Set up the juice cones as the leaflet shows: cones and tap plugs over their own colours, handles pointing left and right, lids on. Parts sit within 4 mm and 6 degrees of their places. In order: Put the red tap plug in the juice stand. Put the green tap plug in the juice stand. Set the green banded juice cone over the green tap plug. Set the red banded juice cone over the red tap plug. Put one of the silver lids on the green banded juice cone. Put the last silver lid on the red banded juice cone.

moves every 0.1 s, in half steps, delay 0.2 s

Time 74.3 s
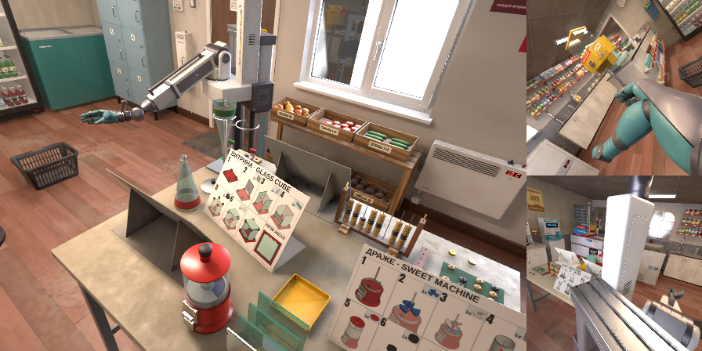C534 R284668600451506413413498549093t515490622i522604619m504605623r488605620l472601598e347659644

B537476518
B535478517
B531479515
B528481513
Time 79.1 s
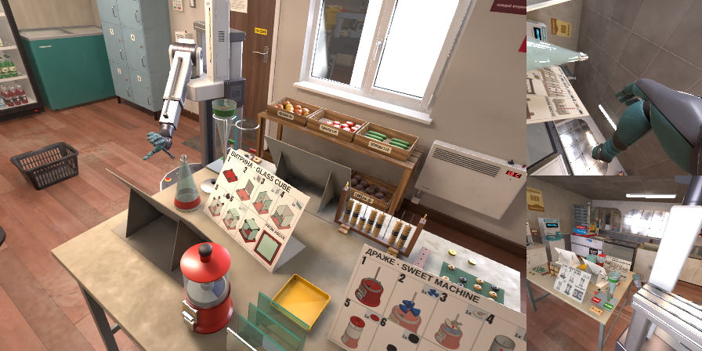C534 R385674542470505405557421478093t515490622i521604619m504605623r488605620l472601598e383677617

R576506473512494540500
R576508473512496540500
R574508472510496540500
R574508472510496540500
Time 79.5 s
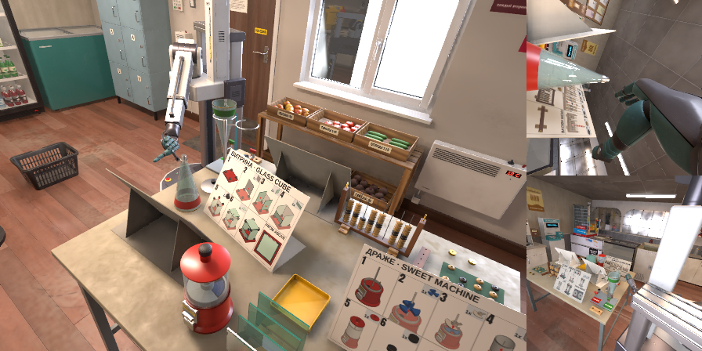C534 R401676537472503404578442475093t515490622i521604619m504605623r488605620l472601598e392673613

R573508474510496540500
R573506476510494540500
R571504473510494540500
R566504470509496537500
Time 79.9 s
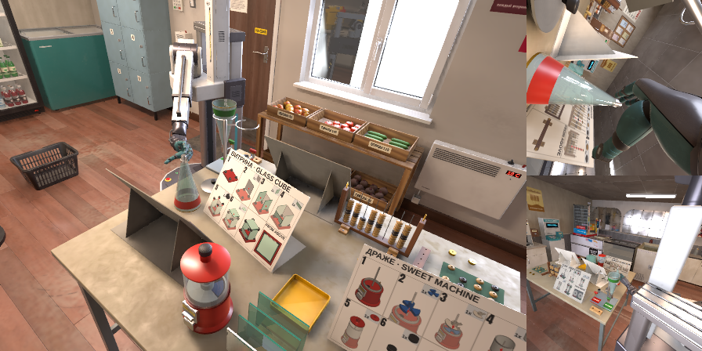C534 R417678531473501404591469474093t515490622i521604619m504605623r488605620l472601598e402669608

R559504466508496533500
R540502465506496524500
R519500468504498516500
R505500481
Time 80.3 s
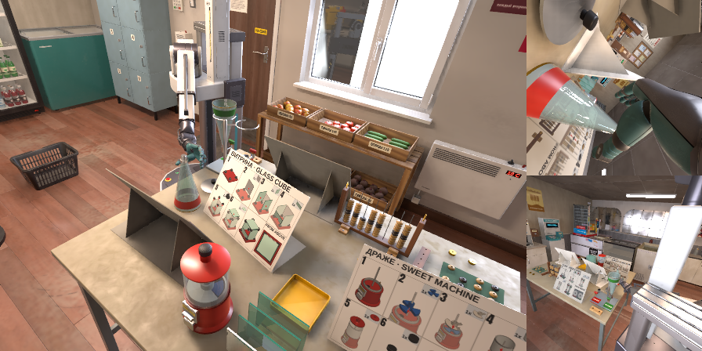C534 R431679525476500403597495476093t515490622i521604619m504605623r488605620l472601598e412665601

hold
hold
hold
R498498499
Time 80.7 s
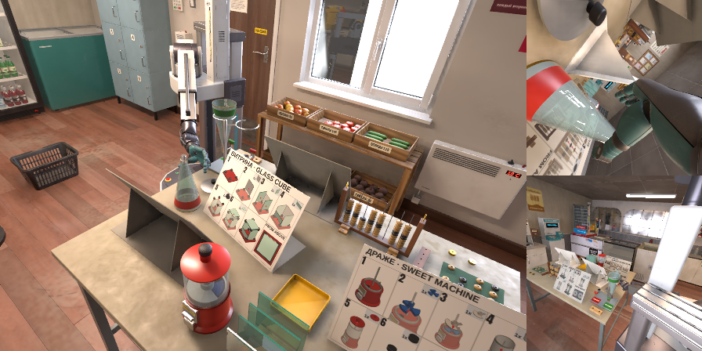C534 R433679521476500403597500476093t515490622i521604619m504605623r488605620l472601598e413664599

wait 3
R491498487t500504500i500497501m500497500r500497500l500498501
R486498476502500501500t500508500i500494502m500493500r500493500l500495503
R481500464t500510500i500491503m500490500r500491499l500493504
R481500462t500511500i500490503m500489500r500490499l500493503
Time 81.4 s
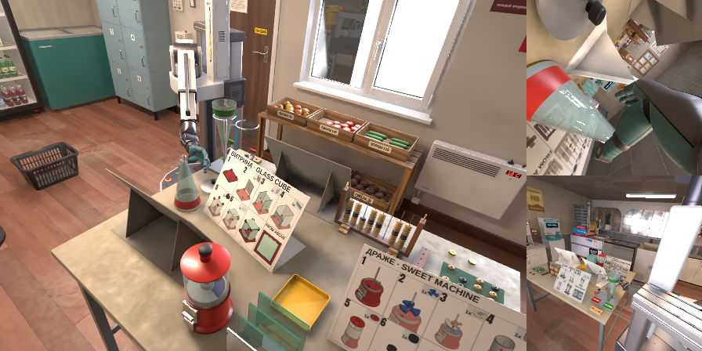C534 R432679520476500403597500476093t515492622i521602619m504603623r488603620l472600599e412664596

R483498462t500511500i500490502m500489500r500490500l500493503
R486498465t500511500i500489501m500489500r500490500l500493503
R489498472t500510500i500489501m500489500r500489500l500494502
R491498479t500507500i500489500m500489500r500489500l501493502
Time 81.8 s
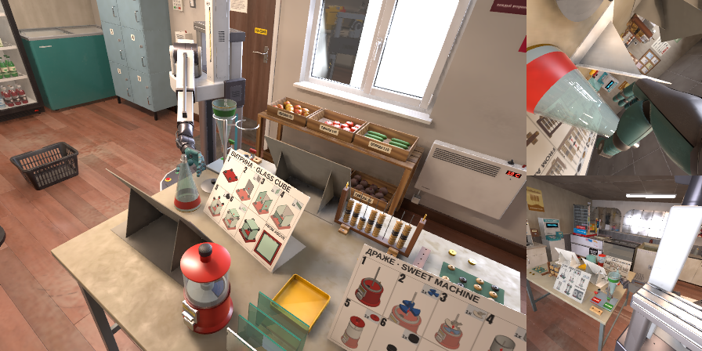C534 R429679512476500403597500476070t515505622i521590623m504590623r488591620l472591603e409664589

R495498488t499506500i500490500m500489500r500489500l501492502
Rt499505500i500501500m500489500r500489500
R496500499t500501500i500498500m500500499r500497500l500493502
Rt501517497i499490500m500498499
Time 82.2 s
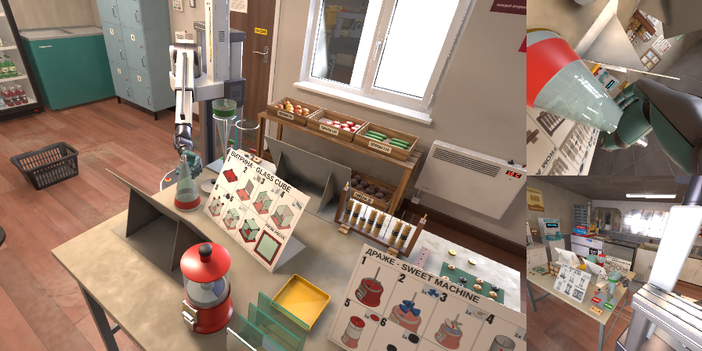C534 R428679508476500403597500476051t515513622i521580623m504577623r488577620l473582606e409664586

Rt503531492i499481498m500494497
Rt503534491i499480498m500491498r500497499
Rt504535489i500475496m501486497r500494499
Rt504536488l500496500
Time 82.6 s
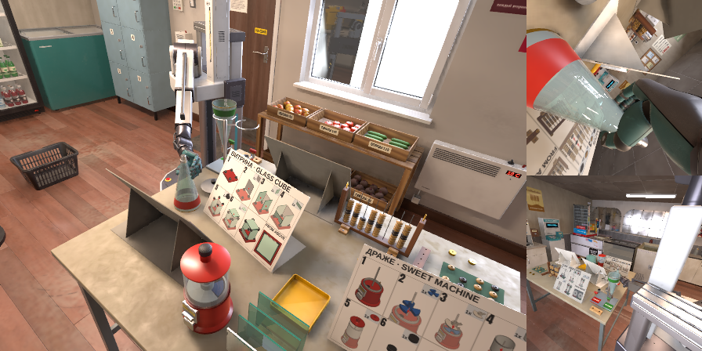C534 R428679508476500403597500476048t515515622i521580623m504577622r488575619l472577607e409664586

R498494499l500495500
R498466501499500496500i499476496
R499432502498500491500
R502398509494500482500
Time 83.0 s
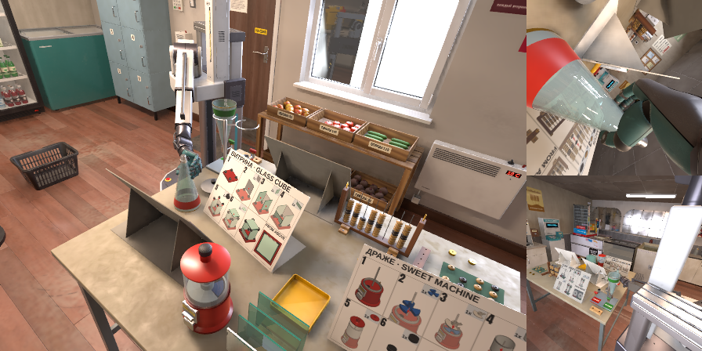C534 R428677508476501403597500476048t517515622i522579623m505576623r488573619l473572607e409662586

R504378516493502473500
R507372519490502466500
R509372519489502464500
R513374520489500462500
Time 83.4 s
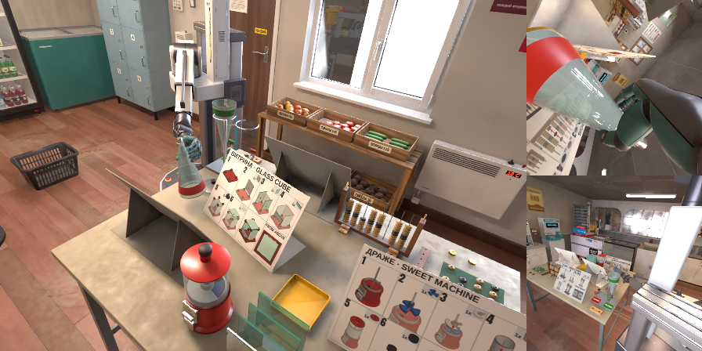C534 R429654510475501403595482475048t517515622i521579623m505576623r488572619l473572607e410646589

R515376523489498462500t500537487
R516376525488498460500
R520380526487498457500
R524386525487496455500
